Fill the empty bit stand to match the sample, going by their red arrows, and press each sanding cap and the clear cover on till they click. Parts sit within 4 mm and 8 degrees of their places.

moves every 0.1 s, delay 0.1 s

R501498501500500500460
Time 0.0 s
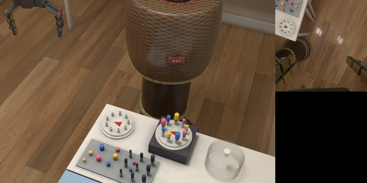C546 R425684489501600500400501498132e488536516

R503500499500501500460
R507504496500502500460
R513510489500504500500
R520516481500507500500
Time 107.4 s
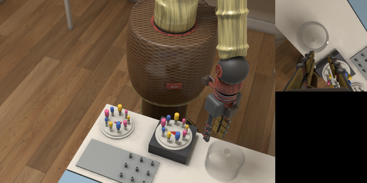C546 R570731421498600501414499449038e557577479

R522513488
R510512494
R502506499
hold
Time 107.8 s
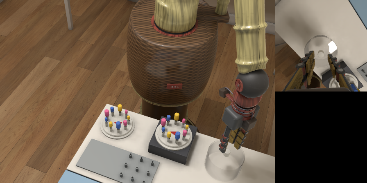C546 R578736416499600501414499449038e561581474

hold
hold
hold
R498500500
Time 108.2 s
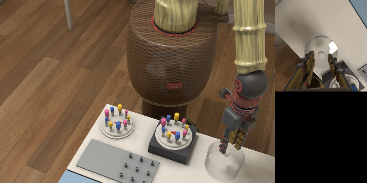C546 R578736416499600500414499449038e561581474

hold
hold
hold
R499501501
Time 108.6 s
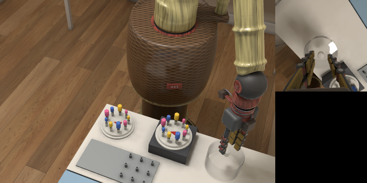C546 R577736416499600500414499449038e561581474

R499505501
R499511501
R499515500
R499513501
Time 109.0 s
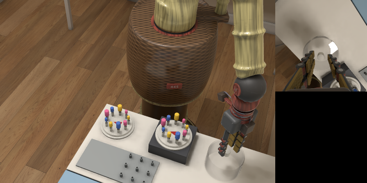C546 R578742415499600500414500449038e562584471

R499508501499500499462
R499503501
R499500501500500500500
hold
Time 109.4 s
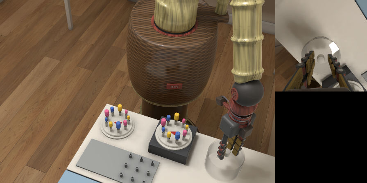C546 R577744415500600500414500449038e562586470

hold
hold
hold
hold
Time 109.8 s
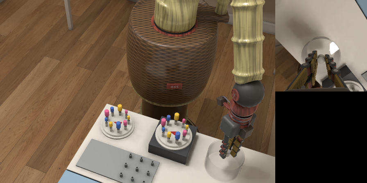C546 R578744415500600500414500449021e562586470

hold
hold
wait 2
R499498502
hold
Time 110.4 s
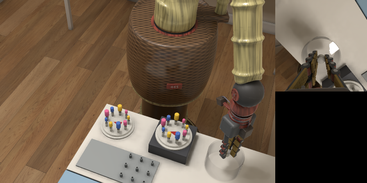C546 R578744415500600500414500449020e562586470

hold
hold
R499492500
R499484500
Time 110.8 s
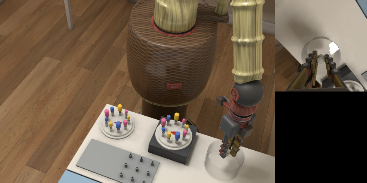C546 R578743416499600500414500449020e562586470

R499470501
R499459502
R499449501
R497446501
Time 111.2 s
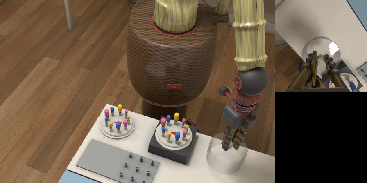C546 R577725416500600499414499448020e559576479

R489448505
R478455510
R464469516
R454482521
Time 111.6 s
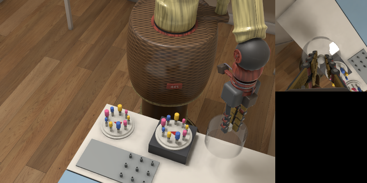C546 R567710421500600500414500448020e553566492

R450493524
R449497523
R449499524
R449499524
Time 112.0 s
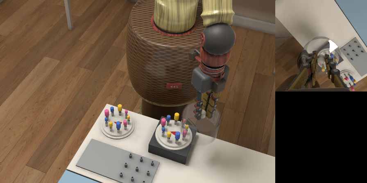C546 R547709431501600500414501449020e544562500

R449499524
R448498524
R448498524
R448499524
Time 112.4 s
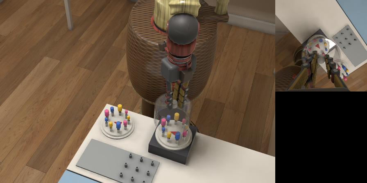C546 R526709441501600500414501448020e537560508

R449499524
R449499524
R449499524
R449500524
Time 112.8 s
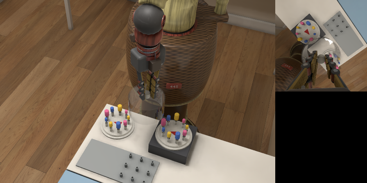C546 R508709450501600499414501448020e531559512

R450506524
R454514522
R466525516
R479532510
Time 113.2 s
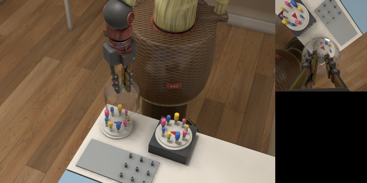C546 R490715458501600500414501448020e523562511

R491528505
R498518503
R501507502
hold
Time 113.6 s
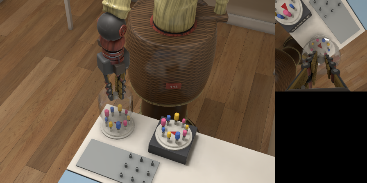C546 R487724460500600500414500448020e519566505

hold
hold
R500499500
hold
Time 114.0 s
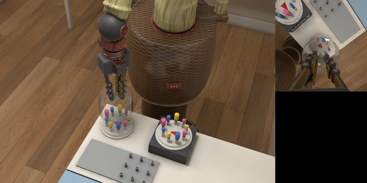C546 R487724460500600500414500448020e519566505

R501499500
R502499500
hold
hold
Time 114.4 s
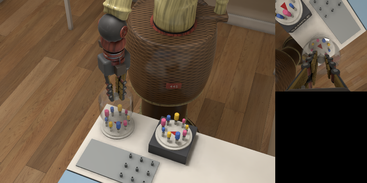C546 R488724459500600500414500449020e518566505

hold
R501501501
R501505501
R501511501
R501516501
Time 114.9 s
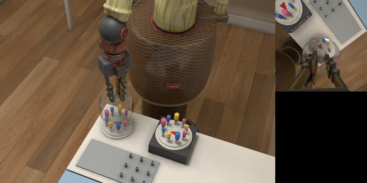C546 R488728459500600500414500449020e517567503

R501520502
R500521502
R500520501
R501518501
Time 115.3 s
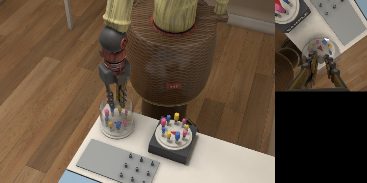C546 R488736459500600500414500448020e513573497

R501513501
R501508501
R501505502
R501504502
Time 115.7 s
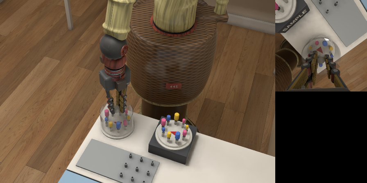C546 R488741460500600500414500448020e511576493

R501504501
R501504501
R501505502
R501507503
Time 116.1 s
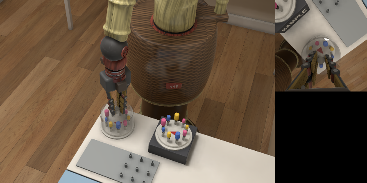C546 R488742459500600500414500448020e511577493

hold
R500506503500500500500
R500502502
R500498502
R500495502
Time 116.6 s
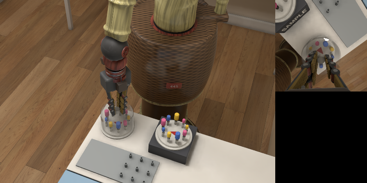C546 R488742459500600500414500448020e511577493

R500494501
hold
hold
R500495501
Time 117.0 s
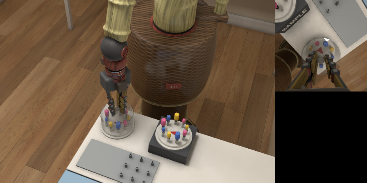C546 R488742459500600500414500448020e511576493

R499497501500500501516
hold
hold
hold
hold
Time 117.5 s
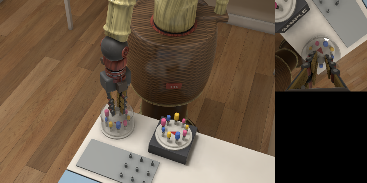C546 R488742459500600500415500448023e511576493

R501499501500500500500
hold
hold
R501497501
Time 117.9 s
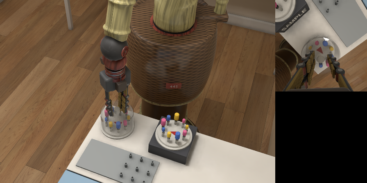C546 R488742459500600500414500448036e511576493

R501492501
R501485501
R501472501
R501461502
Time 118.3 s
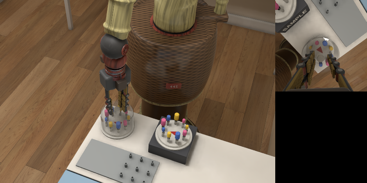C546 R488736460500600500414500448036e513573497

R500454501
R501456502
R500466500
R500479500
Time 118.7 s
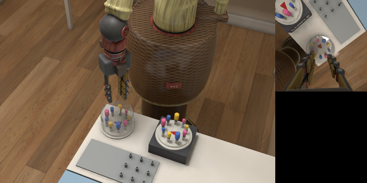C546 R488720460499600499415499448036e521563508

R500490500
hold
hold
hold
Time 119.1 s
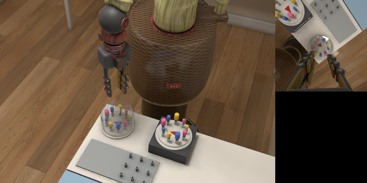C546 R488717459500600500415500448036e522563510

hold
hold
R501498502
hold
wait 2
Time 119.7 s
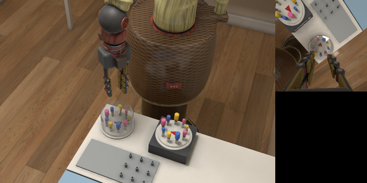C546 R488717460500600500414500448036e522562510

hold
hold
hold
hold
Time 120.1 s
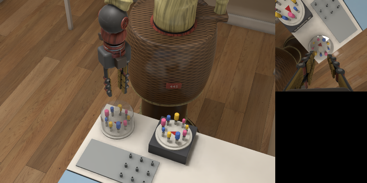C546 R488717460500600500414500448036e522562510

hold
hold
hold
hold
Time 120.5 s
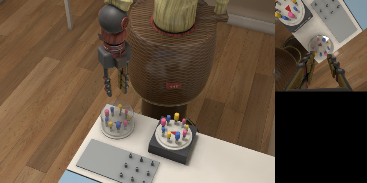C546 R488717460500600500414500448036e522562510

done
